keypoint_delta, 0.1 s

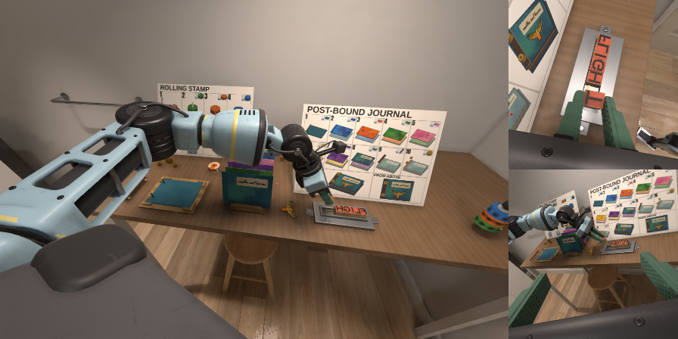R 368 149 -86, -32 28 90, 94 21 27, 110. L 210 389 347, 57 82 -6, -10 0 -99, 23. Base. Head 30 40. Camera 467, 0 64 77, 100 0 0

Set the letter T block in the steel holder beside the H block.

R500499500500501499500501499 L513525503500501517497501471 B500500500 E500500
